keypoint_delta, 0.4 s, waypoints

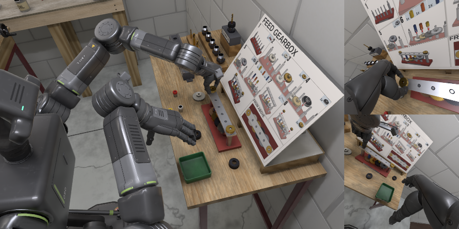R -64 571 423, 0 100 0, 99 0 14, 96, tips 15 -12 123, 21 106 124, 4 106 125, -13 107 122, -28 104 102. L 85 669 717, 0 100 0, -68 0 -73, 12, tips 15 -27 124, 15 -65 125, 7 -44 64, -10 -41 57, -21 -40 52. Base. Camera 782, -8 74 66, 99 10 0

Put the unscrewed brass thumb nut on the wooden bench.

R500501500500499501500499501 L500501499520499504480500496t502487497i502513496m500499499r500500500l500500500
